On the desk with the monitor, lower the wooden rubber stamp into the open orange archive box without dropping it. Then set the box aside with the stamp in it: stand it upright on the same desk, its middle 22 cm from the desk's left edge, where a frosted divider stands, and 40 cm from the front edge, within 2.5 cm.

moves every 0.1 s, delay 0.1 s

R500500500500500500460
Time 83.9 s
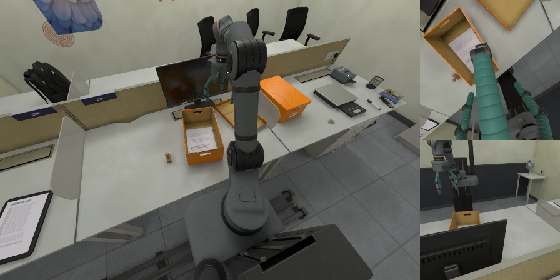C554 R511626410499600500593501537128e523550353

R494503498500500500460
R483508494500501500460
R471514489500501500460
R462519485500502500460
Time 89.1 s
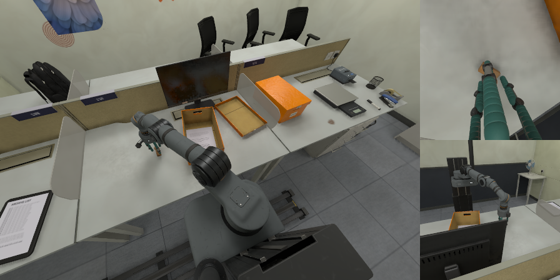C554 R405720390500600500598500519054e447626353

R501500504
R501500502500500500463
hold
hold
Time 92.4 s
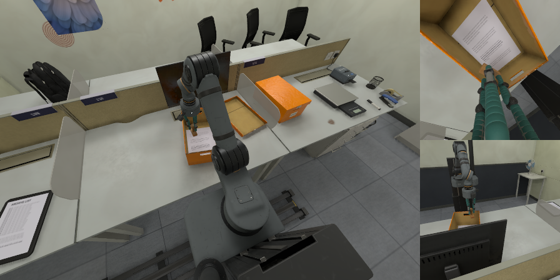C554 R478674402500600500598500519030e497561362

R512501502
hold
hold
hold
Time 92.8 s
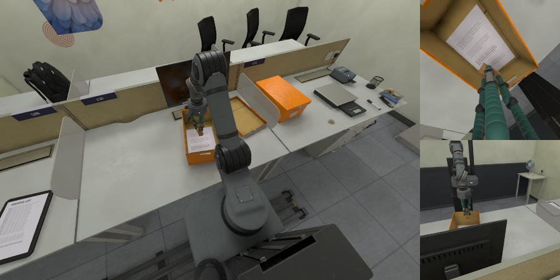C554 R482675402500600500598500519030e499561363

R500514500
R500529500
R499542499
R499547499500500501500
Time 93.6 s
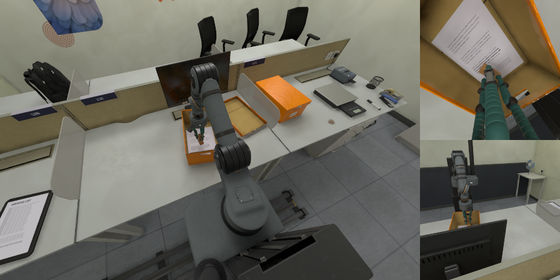C554 R482705402500600499598500519030e493582377

R500530500
R500519500
R500512500
R500510499
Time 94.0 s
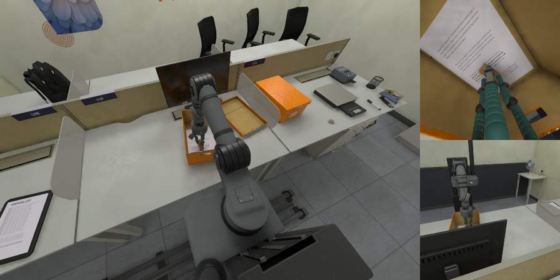C554 R482716402500600500598500519030e492589379

R500506500
hold
hold
R500500500
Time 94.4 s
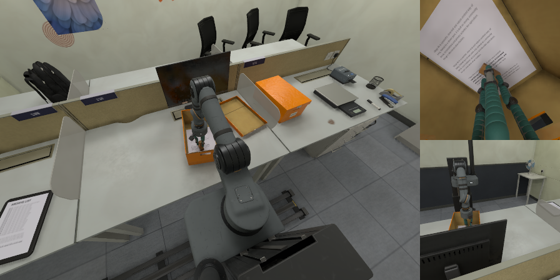C554 R482719402500600500598500519030e491592380

R500500500499500500532
hold
R500500500500500500500
hold
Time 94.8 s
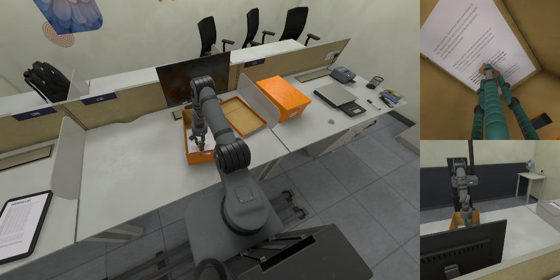C554 R482719402500600499598500519041e492592380

hold
hold
R500497500
R500484500
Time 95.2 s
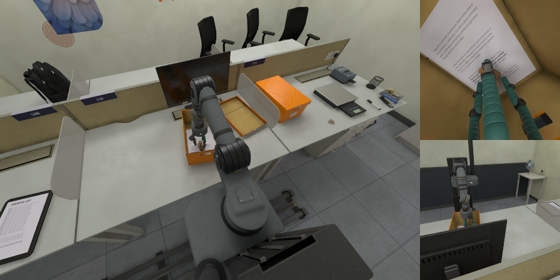C554 R482719402500600500598500519062e492592380

R500468501
R500454500
R500448500
R498446501
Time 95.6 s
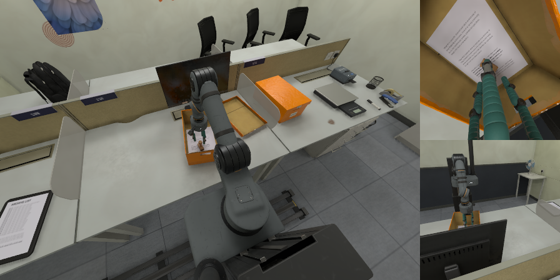C554 R482703402499600500598501519062e493581377

R493448503499501499500
R479458507
R464471512
R453487515
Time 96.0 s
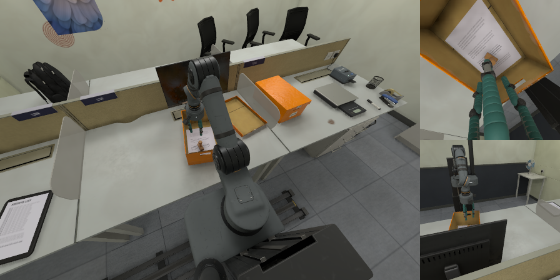C554 R476683405500600500598500518062e494568368

R449499516
R456504514500501500500
R468503511
R483501506
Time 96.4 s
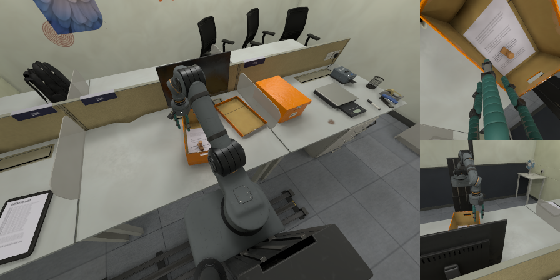C554 R457682410500600499598500517062e483575368

hold
R500500501
hold
R500502501
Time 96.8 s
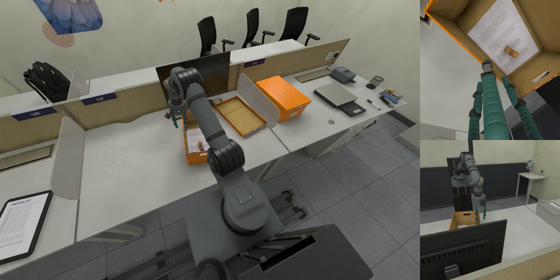C554 R454682412500600499598500517062e480578369

R500513503501499500500
R501525505
R501530504
R500529502501500501483
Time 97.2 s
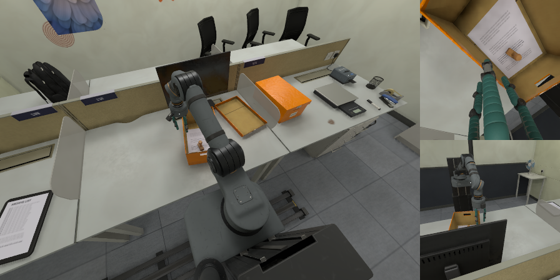C554 R454689413500600500598500518062e479582371

R500526500
R500522499
R500513500500500500500
hold
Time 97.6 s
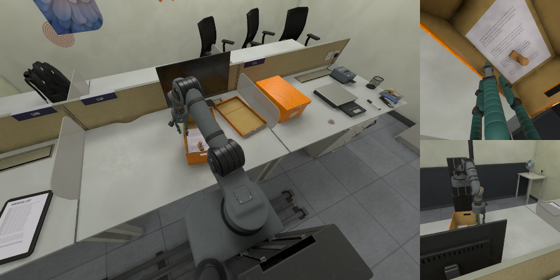C554 R454700413500600500598500518045e478589373

hold
hold
R500500500500500500460
R500500500500500500460
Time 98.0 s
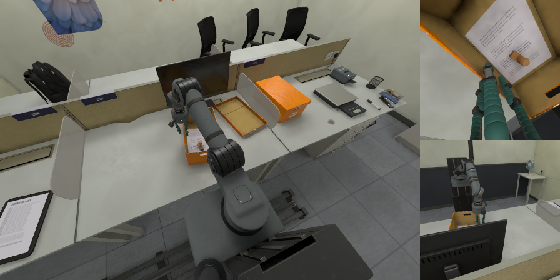C554 R454700413500600500598500518045e478590374

R500500500500500500460
R500500500500500500463
hold
hold
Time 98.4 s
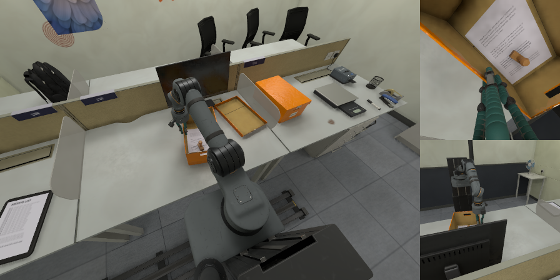C554 R454700413500600500598500518016e478590374

hold
hold
hold
hold
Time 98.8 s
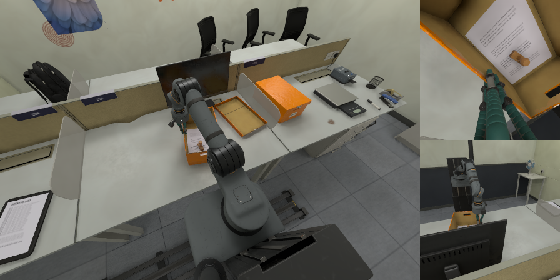C554 R454700413500600500598500518009e478590373

hold
hold
R498500499
R496500499
R492499497
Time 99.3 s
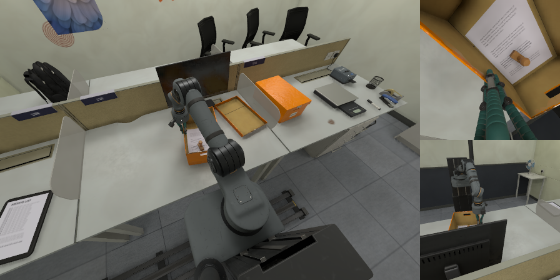C554 R454700413499600500598501518008e478590373

R490497496
R487492495
R486487495
R486484494
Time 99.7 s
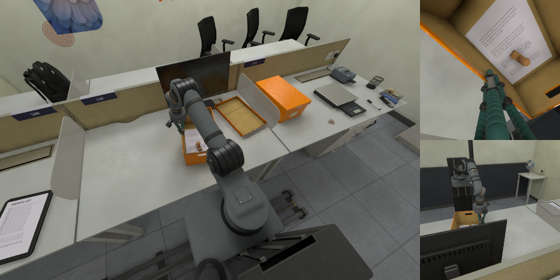C554 R449698411499600500598501518008e474589371

R488484495
R490486496
R493490497
R497495498
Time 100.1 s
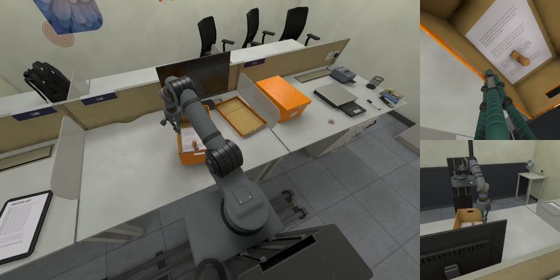C554 R444692409499600500598501518008e473586369

hold
hold
R500499500
R500499500500500498500
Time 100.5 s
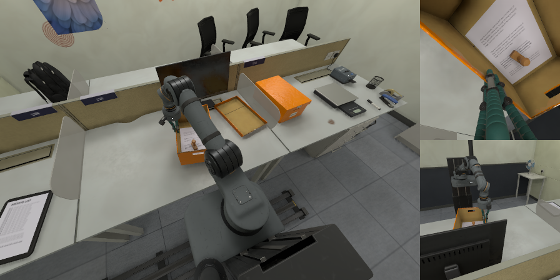C554 R443691409499600500598501518008e472586368

hold
hold
hold
B500504500
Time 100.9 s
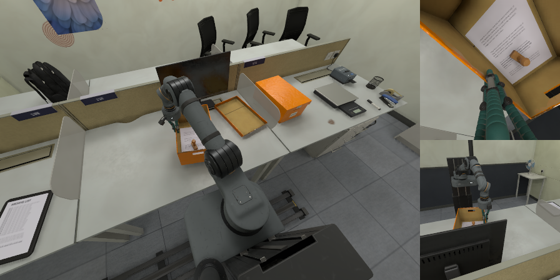C554 R443691409500600500598500518008e472586368

B500512500
B499521500
B499529500
B500536500
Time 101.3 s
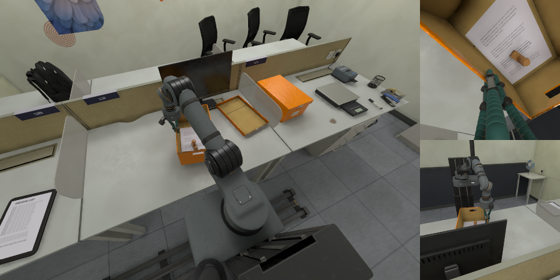C554 R443691409499600500598501518008e473586369

B499543500
B498549500
B499555499
B499560499
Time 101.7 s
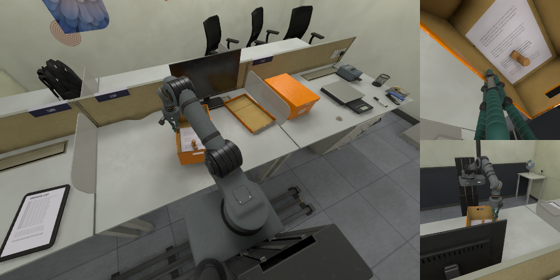C554 R443691409500600500598500518008e471586369

B498564500
B498567500
B498570500
B498571500
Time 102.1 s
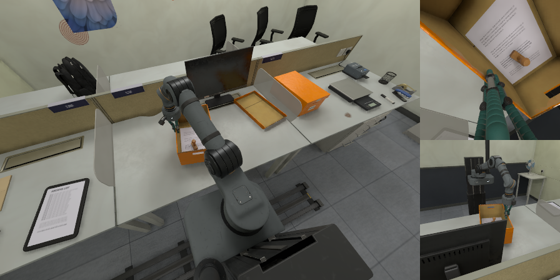C554 R443691409500600500598500518008e472586368

B498571500
B498569499
B499567499
B499565500
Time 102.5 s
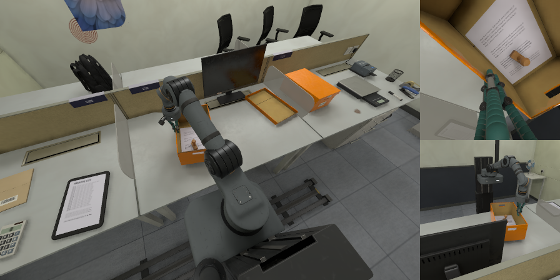C554 R443691409500600500598500518008e475586370

B498561500
B498556500
B498550500
B499544500
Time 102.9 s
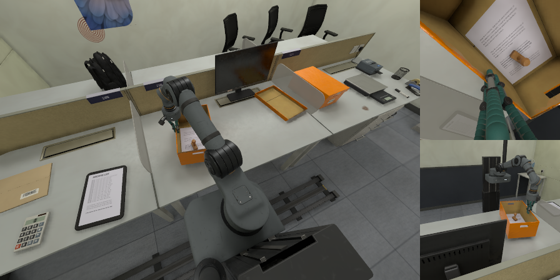C554 R444691409500600500598500518008e475586370

B499537500
B499530500
B500522500
B500514500
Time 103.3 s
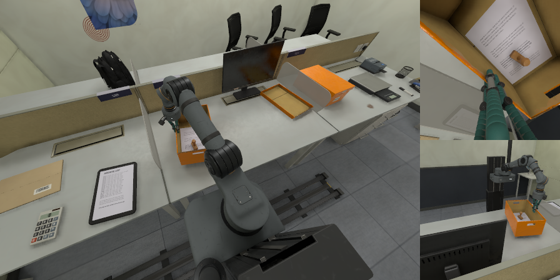C554 R444691409500600500598500518008e473586369

hold
hold
hold
R496499500500498499500 B500501500
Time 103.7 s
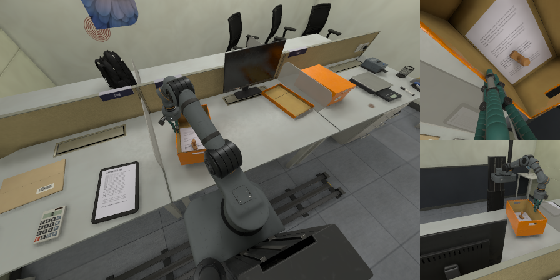C554 R443691409500600500598500518008e471586368

R488499499500494499500
R479500498500490499500
R474500498501487499500
R474504499501488500500
